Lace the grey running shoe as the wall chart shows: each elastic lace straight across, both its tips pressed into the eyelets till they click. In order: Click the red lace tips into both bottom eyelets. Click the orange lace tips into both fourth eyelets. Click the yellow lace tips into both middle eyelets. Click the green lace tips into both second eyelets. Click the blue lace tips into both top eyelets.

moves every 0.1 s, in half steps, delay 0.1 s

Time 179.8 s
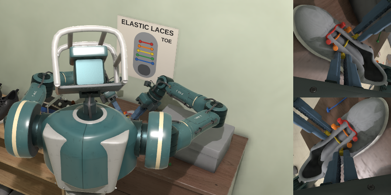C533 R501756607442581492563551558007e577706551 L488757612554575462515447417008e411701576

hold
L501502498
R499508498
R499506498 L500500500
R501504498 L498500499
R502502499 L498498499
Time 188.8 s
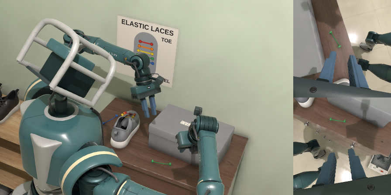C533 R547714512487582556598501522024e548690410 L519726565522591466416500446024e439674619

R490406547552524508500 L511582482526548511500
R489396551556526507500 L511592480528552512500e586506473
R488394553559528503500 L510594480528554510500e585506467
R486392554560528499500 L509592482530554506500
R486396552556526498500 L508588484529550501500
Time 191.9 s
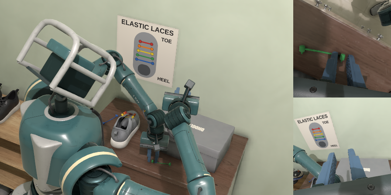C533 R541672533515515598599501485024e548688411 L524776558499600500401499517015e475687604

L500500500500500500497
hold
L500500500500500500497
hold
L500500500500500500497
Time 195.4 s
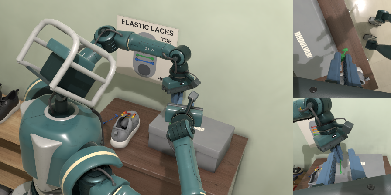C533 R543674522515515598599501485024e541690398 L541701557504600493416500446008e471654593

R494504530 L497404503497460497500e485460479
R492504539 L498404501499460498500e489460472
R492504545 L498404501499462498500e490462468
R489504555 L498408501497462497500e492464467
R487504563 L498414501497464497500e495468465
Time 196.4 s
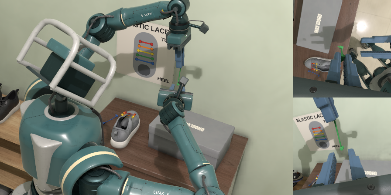C533 R538676547515515598599501484024e554691426 L540660558512599494460500408008e467639579

R497500512e502496515 L500490500500496500500
Re499492504
R499500502
hold
hold
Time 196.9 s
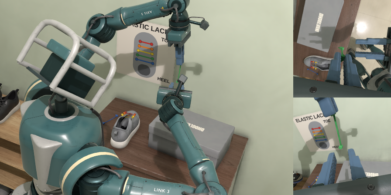C533 R538676549515515598599501484024e554690428 L540658558512599494462500408008e468639577

hold
hold
hold
hold
hold
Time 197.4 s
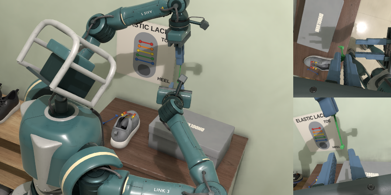C533 R537676549515515598599501485024e554690428 L540658558512599494462500408008e468639578

hold
hold
hold
hold
hold
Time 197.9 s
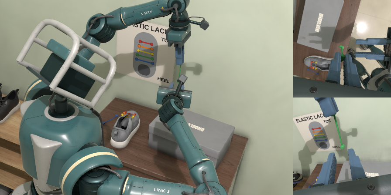C533 R537676549515515598599501485024e554690428 L540658558512599494462500408008e468639578

hold
hold
hold
hold
hold
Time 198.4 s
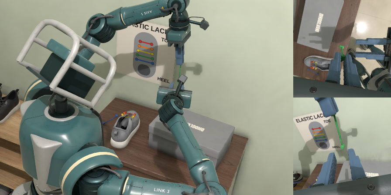C533 R537676549515515598599501485024e554690428 L540658558512599494462500408008e468639578

hold
hold
hold
hold
hold
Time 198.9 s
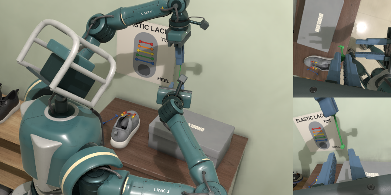C533 R537676549515515598599501485024e554690428 L540658558512599494462500408008e468639578

hold
hold
hold
R501500502501502498497
R500502506501506498500
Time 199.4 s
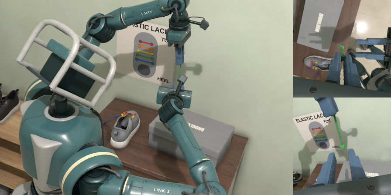C533 R538676549516515598599501484024e554690428 L540658558512599494462500408008e468639578

R501504513500514500496
R503506519498520499500
R503508526500524500500
R505508528500526500500
R506506524500520500500
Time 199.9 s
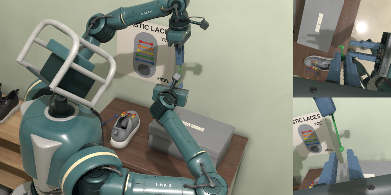C533 R538678554533515593594500467020e556691440 L540658558512599494462500408008e468639578

R505504520500512500500
R504504516500506500503
R505502512
hold
R501502502500500500497
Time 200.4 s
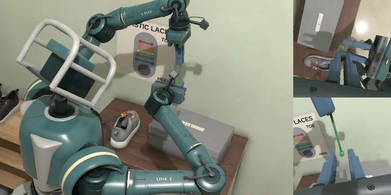C533 R539678558538515591592500461023e556691446 L540658558512599494462500408008e468639578

hold
R500500500500500500497
R500500500500500500497
hold
R500500500500500500497
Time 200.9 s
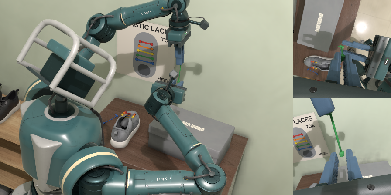C533 R539679558538515591592500461017e556691446 L540658558512599494462500408008e468639578

hold
R500500500500500500497
hold
R500500500500500500497
hold
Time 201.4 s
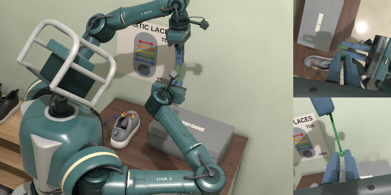C533 R539679558538515591592500461008e556691446 L540658558512599494462500408008e468639578

hold
hold
R500500500500500500497
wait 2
B500500503
B500500512
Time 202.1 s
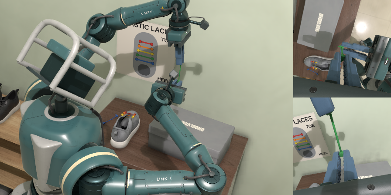C533 R539679558538515591592500461007e556691447 L540658558512599494462500408008e467639578

B500500525
B500500538
B500500550
B500500559
B501500568
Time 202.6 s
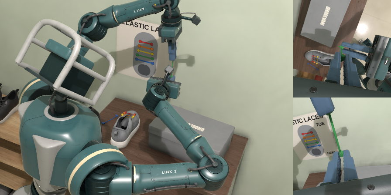C533 R530679570526515595596500473007e561691464 L530658570513599496474500404008e454639581

B501500574
B500500577
B500500578
B500500577
B501500574
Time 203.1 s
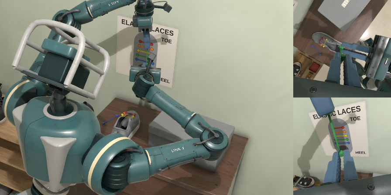C533 R504679591499515599600500501007e563691499 L505658591514599500501500400008e428639581

B500500569
B500500560
B500500550
B501500539
B500500527
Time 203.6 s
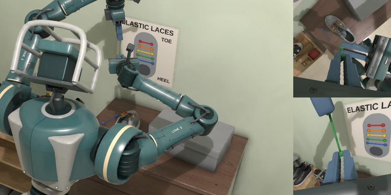C533 R480679603477515596597500523007e559691524 L480658603514599503523499403008e409639576

B500500513
hold
hold
L502500501
hold
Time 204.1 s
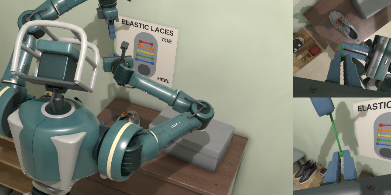C533 R476679605474515595597500526007e558691526 L477658605513599503527500404008e408639576

hold
hold
R502500499498500499500 L499500502501502498500
R503500497496498499500 L497500503502502494500
R509498490490498497500 L491502510505506483500
R514496485485496496500 L486504515505512472500
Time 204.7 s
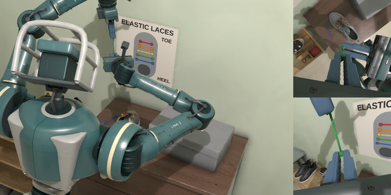C533 R477679604473517595596500527007e559690525 L476658605516599504525500403008e403639577

R518488478477494494500 L480510520506516460500
R521482477473492491500 L479518523508520453500
R519472476470492490500 L480526522508522448500
R515468481470492490500 L485532517504522445500
R507462487470492490500 L493536511502522445500
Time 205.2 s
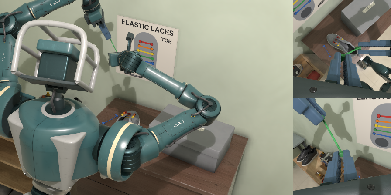C533 R482674598470540587595500532007e561678520 L471663610554584504509500400008e375651586

R502460494468492489500 L501540504500522444500
R495458503468492489500 L507538496498524444500
R489462511468492487500 L514536487496524443500e445590512
R483472518470492488500 L520528480494522445500e462584511
R480478520472492488500 L520520478491522448500e477578510
